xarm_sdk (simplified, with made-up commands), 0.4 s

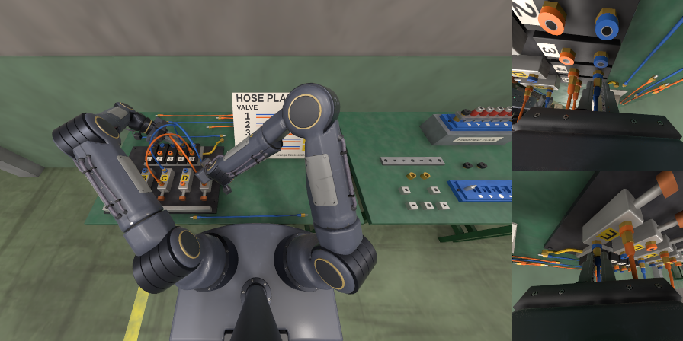R 406 213 91, 48 48 -73, -71 71 0, 10. L 553 361 90, 0 -68 -73, 100 0 0, 14. Base. Head 0 60. Camera 38 1 714, 50 0 -87, 0 -100 0
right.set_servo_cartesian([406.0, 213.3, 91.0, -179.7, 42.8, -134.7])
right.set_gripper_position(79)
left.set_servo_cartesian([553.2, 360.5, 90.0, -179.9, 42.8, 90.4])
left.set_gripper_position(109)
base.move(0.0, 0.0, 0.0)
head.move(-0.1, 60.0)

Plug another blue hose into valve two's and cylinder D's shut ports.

right.set_servo_cartesian([402.9, 210.3, 96.2, -180.0, 39.4, -135.1])
right.set_gripper_position(187)
left.set_servo_cartesian([553.3, 364.2, 97.1, -180.2, 39.9, 89.7])
left.set_gripper_position(186)
base.move(0.1, 0.0, 0.0)
